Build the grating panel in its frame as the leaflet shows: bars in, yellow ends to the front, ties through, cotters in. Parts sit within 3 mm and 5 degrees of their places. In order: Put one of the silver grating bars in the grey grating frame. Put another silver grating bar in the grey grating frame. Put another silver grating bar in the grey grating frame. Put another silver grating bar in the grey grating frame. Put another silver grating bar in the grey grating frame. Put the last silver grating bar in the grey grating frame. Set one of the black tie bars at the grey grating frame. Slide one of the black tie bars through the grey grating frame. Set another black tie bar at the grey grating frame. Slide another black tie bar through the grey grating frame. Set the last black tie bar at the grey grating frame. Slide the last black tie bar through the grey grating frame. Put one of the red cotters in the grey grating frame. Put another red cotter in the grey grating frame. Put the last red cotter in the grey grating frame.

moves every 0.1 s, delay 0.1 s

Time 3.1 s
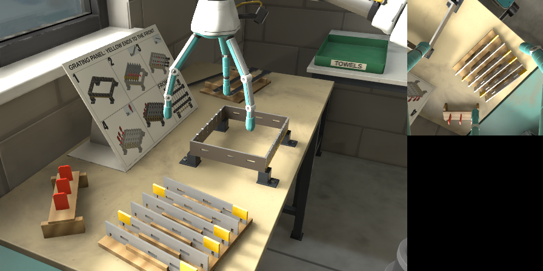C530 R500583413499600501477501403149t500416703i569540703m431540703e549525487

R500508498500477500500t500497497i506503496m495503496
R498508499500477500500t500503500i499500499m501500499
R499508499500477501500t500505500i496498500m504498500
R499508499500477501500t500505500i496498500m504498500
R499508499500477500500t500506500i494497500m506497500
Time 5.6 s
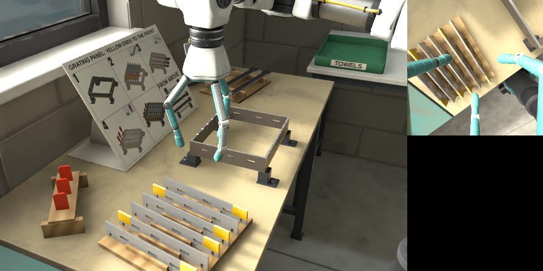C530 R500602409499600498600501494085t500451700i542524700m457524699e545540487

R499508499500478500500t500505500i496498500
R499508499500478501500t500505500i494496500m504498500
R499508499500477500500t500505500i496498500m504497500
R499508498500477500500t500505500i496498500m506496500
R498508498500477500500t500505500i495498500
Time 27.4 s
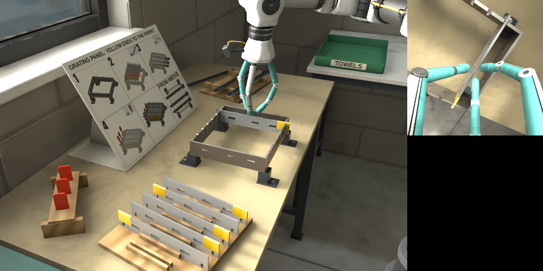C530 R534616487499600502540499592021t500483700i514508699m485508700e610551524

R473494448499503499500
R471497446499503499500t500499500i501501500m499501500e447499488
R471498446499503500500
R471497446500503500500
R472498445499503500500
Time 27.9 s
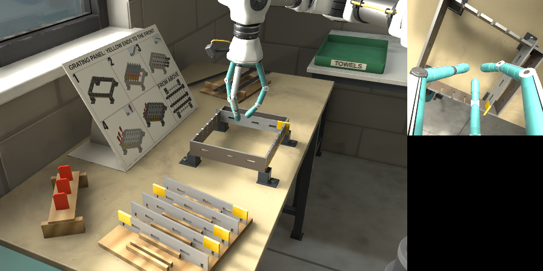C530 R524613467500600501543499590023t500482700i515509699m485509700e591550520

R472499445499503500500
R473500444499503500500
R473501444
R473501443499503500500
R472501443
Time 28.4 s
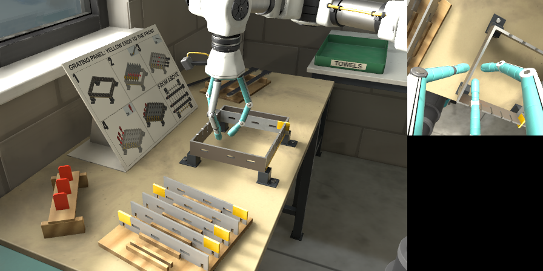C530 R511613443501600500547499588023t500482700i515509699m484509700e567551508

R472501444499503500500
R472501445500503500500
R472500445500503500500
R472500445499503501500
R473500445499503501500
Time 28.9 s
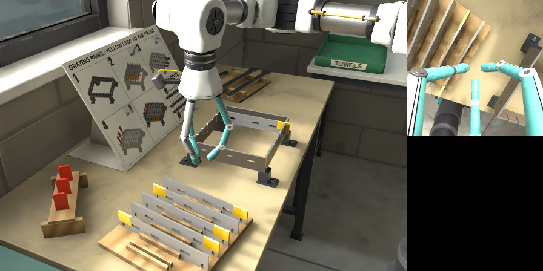C530 R499614418502600500551499586023t500482700i515509699m484509700e546551489

R474500445499503501500
R475504445
R476510446
R479515453500501501500
R482517461
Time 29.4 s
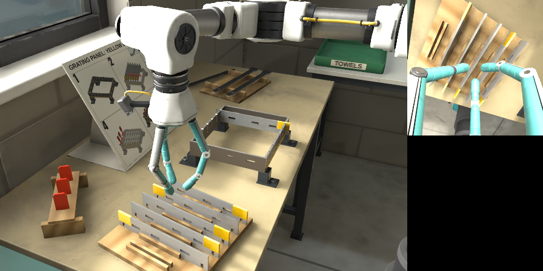C530 R487616394502600499554500584023t500482700i515509699m484509700e533551467

R487515471
R491512479
R495507487
hold
hold
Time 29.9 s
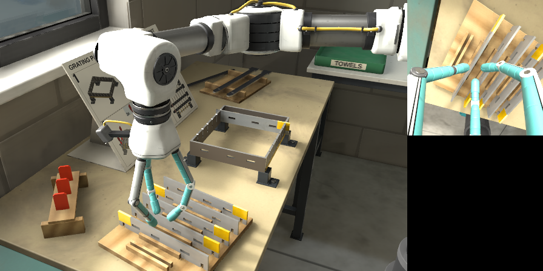C530 R481622381502600499555500584023t500482700i515509699m484509700e528554455

hold
hold
hold
R501499500
hold
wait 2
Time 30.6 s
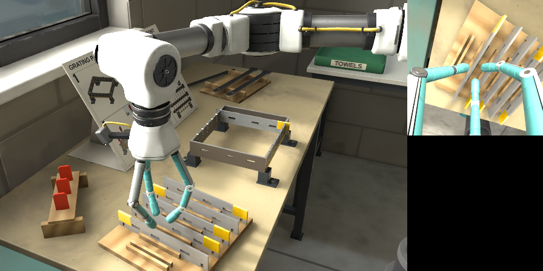C530 R481623381501600498555501584023t500482700i515509699m484509700e529554455

R501502499
R501504500
R501508500
R501510500
R501513499
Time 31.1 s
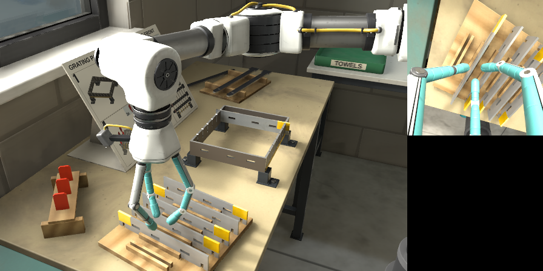C530 R481625381501600498555501584023t500482700i515509699m484509700e529555455

R501514499
R501514499
R501512499499500500500
R500509499
R500506499
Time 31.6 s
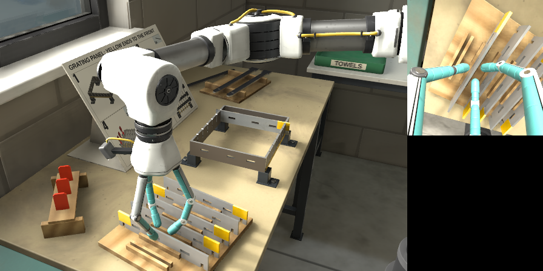C530 R481631381501600498555501584023t500482700i515509699m484509700e529558455

hold
R501501499
R501500499
Rt500506500i496497500m505497500
hold
Rt500506500i496497500m505497500
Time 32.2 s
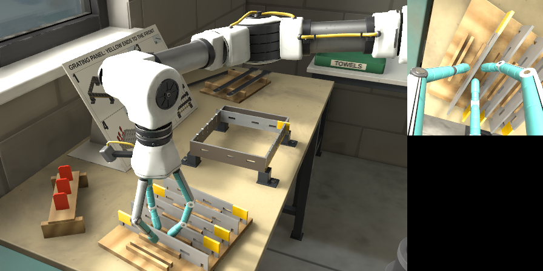C530 R481632381501600497555501584021t500484700i514509699m485509700e529559456

Rt500506500i496498500m505497500
Rt500506500i496498500m505497500
Rt500502500i496498500m505497500
Rt500500499i495497499m500499499
Ri495497500
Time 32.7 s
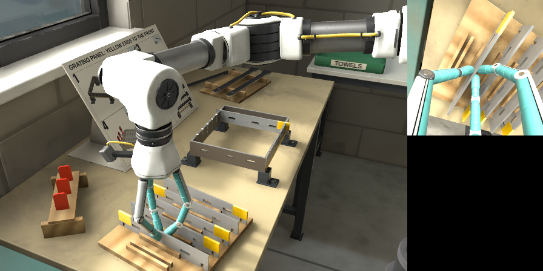C530 R481632381501600497555501584006t500491700i508506700m493505700e529559456

Ri496497499
Rt500502499i499498499m502499499
Rt500514495i485490492m516490493
Rt500526489i472482484m530482485
Rt500533484i463477476m537478478
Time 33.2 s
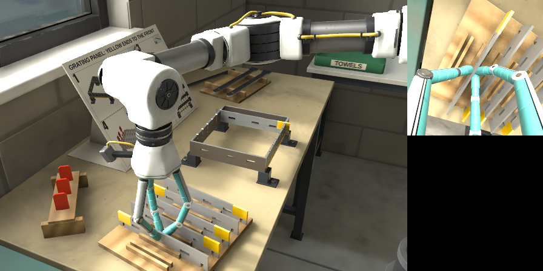C530 R481632381501600498555501584002t500491699i504504699m494504698e529559456

Rm536478477
Rt500531485
Rm534478478
R500494499e497502500
R500486499
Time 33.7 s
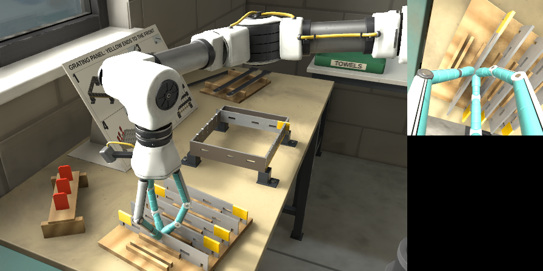C530 R481632381501600498555501584000t500493698i502503698m498503698e529559456

R500475500
R500461499
R503453501501502500500
R505449505501506500500
R508456512500511499500
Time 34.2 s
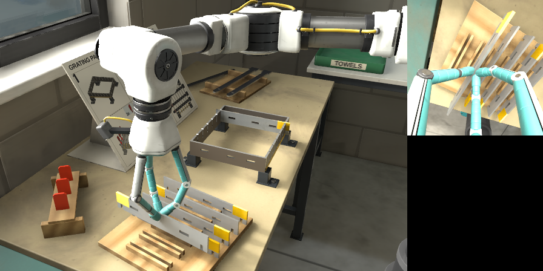C530 R482619382501600498556501583000t500493698i502503698m498503697e528554456

R511469519500517500500
R512484523500520500500
R513493524500522500500
R513497523500523499500
R513498523500523499500
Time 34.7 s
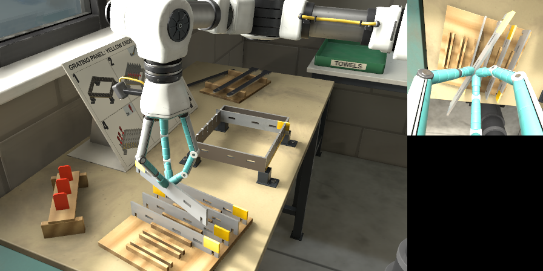C530 R486609390500600497576501565000t500493698i502504698m498503697e531548465

R513498523501523499500
R513498523501523499500
R513498523501523499500
R512498523500523500500
R512498523500522500500
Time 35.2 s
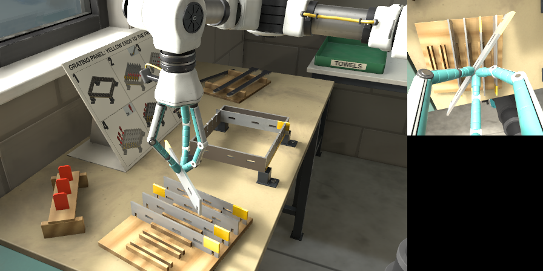C530 R490609400501600498594500534000t500493698i502504698m498504697e536549475

R512498524500522500500
R513499524501523499500
R514499524501523499500
R514499523501523500500
R514498524500522500500e519496524
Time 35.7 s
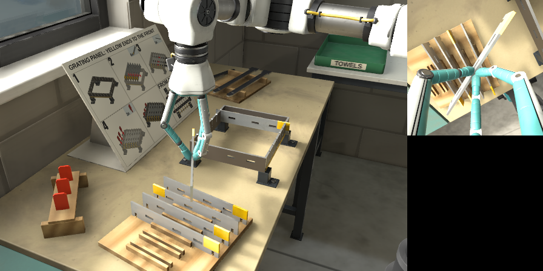C530 R495609411500600498600500499000t500493698i502504698m498504697e543550485

R514498524500522500500e520490524
R514498524500523499500
R513498523501523499500
R513498523501523499500
R513498523501522500500
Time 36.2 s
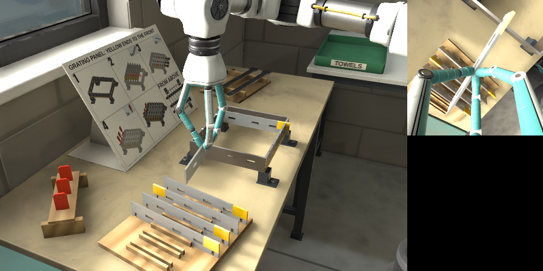C530 R499609422499600498594500465000t500493698i502504698m498504697e551548495

R514498523500522500500
R514498523500523500500
R514499523500523500500
R513499523501523500500
R513499523501522500500
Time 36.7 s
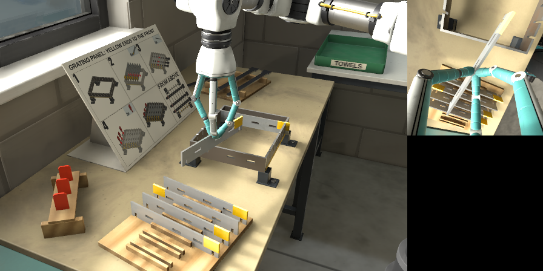C530 R504609435498600499573500432000t500493698i502504698m498504697e562548505

R513498523500523499500
R514498523500523499500
R514498523500523500500
R513497523501522500500
R513497523501522500500
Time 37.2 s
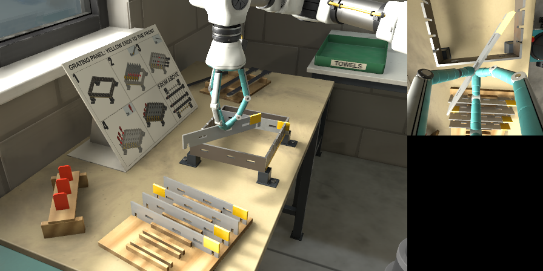C530 R509609445498600499548500412000t500493698i502504698m498504697e570549510

R512497523500523500500
R512498523500523500500
R513498524500523500500
R513498524501522499500
R513498524501523500500e528498511
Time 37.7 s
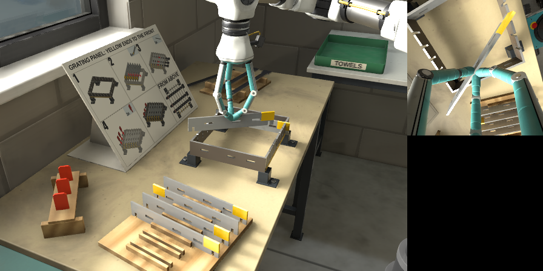C530 R513609457498600500515500401000t500493698i502504698m498504697e581549516

R514499524500523500500
R514498524500523500500
R515499524500522500500
R515499525501522500500
R515501525501521500500
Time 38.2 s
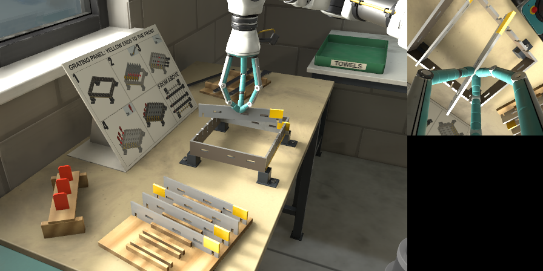C530 R519609471498600501477500403000t500493698i502504698m498504697e595549521

R516505526500517499500
R514508524500511499500
R511509520500506500500
R507507512
R504503505
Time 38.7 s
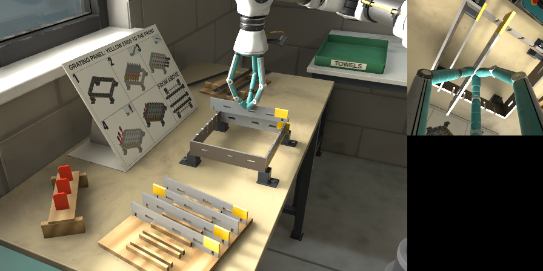C530 R525613482499600501461500408000t500493698i502504698m498504697e604550523

hold
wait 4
R500497498
hold
hold
hold
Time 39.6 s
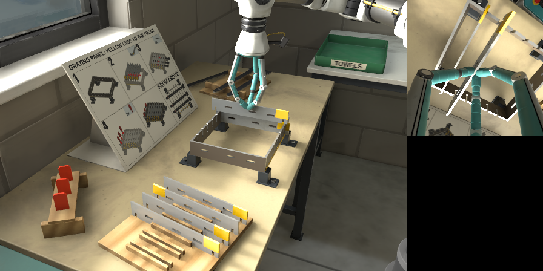C530 R525613483499600501460500408000t500493698i502504698m498504697e606551524

R501498498
R501499498
R501500498
R500501498
R500502498
R500504498499499501500
R501504499
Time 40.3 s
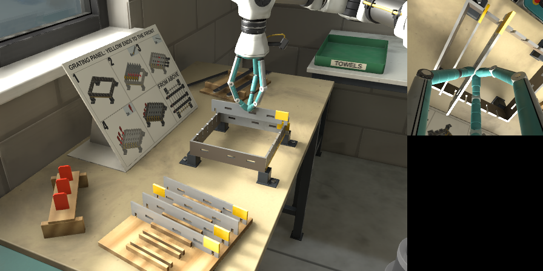C530 R525615482498600501461500408000t500493698i502504698m498504697e606551524

R501504499
R501504499
R500504498
R500504499
R500504499
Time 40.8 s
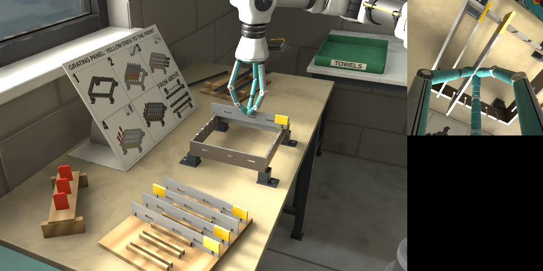C530 R525617482498600500461499408000t500493698i502504698m498503697e607552524

R500505499
R500505499
R501504499
R501504499
R501505498
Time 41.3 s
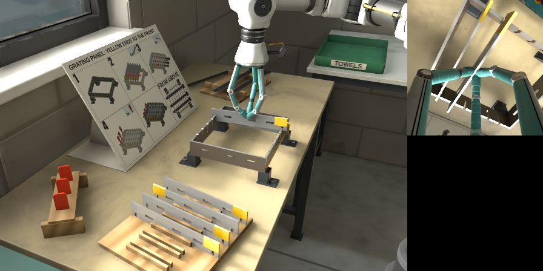C530 R525620482498600500461499408000t500493698i502504698m498504697e607553524

R501505498
R501505498
R501505498
R500505498
R500505498
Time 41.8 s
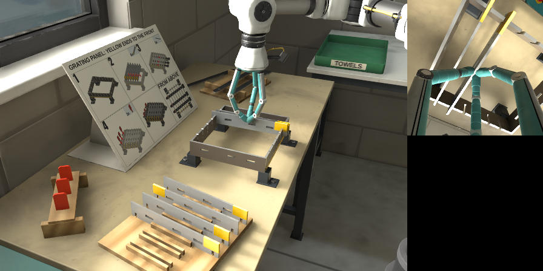C530 R525623482498600500461499408000t500493698i502504698m498503697e607555524

R501504498e503499501
R501503498
R500502498
R500501498
R500500498
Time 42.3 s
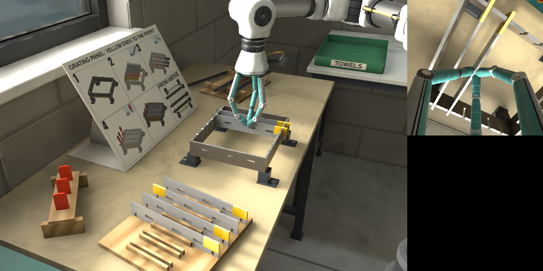C530 R525626482498600500461499408000t500493698i502503698m498503697e607554524

R500500498
hold
hold
R500498499
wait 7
Rt500522490i474484485m524484486
Rt500506498i492495497m507495497
Rt500499500i501500500m499500500
Rt500499500i501500500m499500500
Rt500499500i501500500m499500500
Rt500499499i501500499m499501499
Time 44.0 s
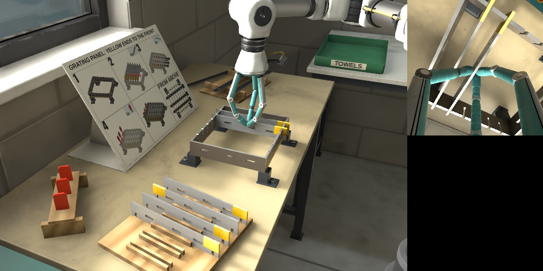C530 R525625482498600500461499408003t500490699i504505699m496505698e607554524

Rt500495500i506503500m495502500
Rt500493500i507503500m494502501
Rt500496501i507502501m494502502
Rt500500501m496501501
R501498498t500501501m497501501
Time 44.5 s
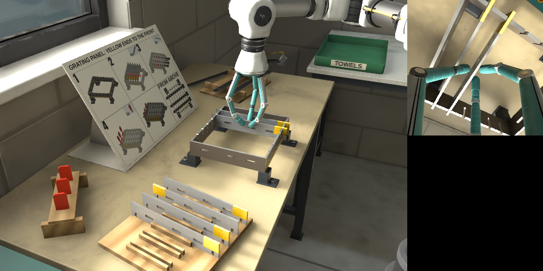C530 R525625482498600500461499408016t500484699i512508699m489508699e607554524

R500492498i501500500
R499483497t500498500i502501500m497501500
R497471493
R494467485500501500500
R487474470500502500500
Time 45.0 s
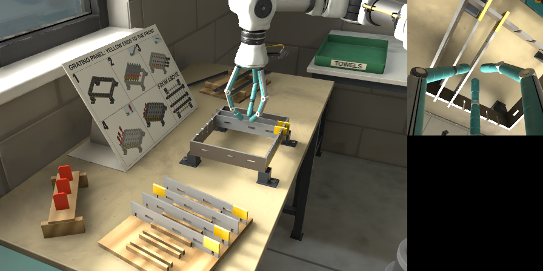C530 R524618480498600500461499408022t500483699i515509700m485509699e605552524

R481485457501504500500i501500500
R477494448501504499500
R476497445500504499500e450497485
R476497444500504500500
R475497443500505500500
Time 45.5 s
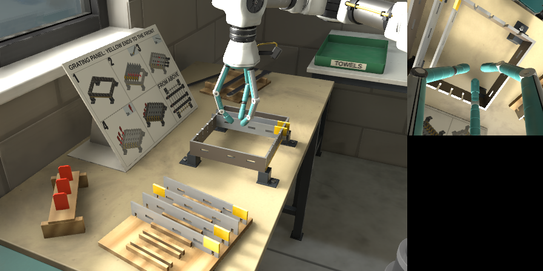C530 R516614462498600501456500410022t500483699i515509700m485509699e588551519

R476498443500505500500
R476499444500504500500t500499500
R477499445500504500500
R478498448500504501500
R482499458
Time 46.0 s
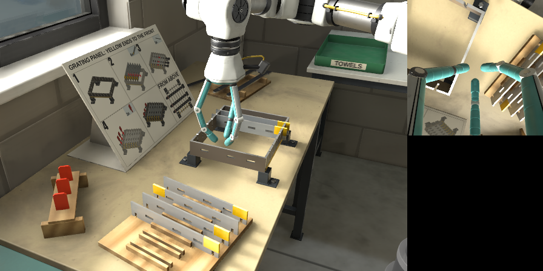C530 R505614438499600502450501413023t500482700i515509700m485509699e565550507

R487500469500502501500
R490501476500502500500e484491486
R491501476e486470486
R490501475e489436480
R486505467500502501500e486420467
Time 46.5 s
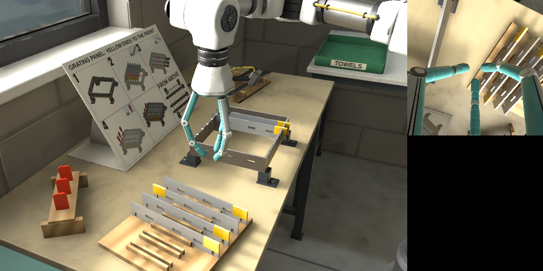C530 R499614424499600502447501415023t500482700i515509700m485509699e553546497

R480509460e481426453
R479515458500502500500e477454452
R479516464e478479459
R486515472e483495472
R490512480499500501500
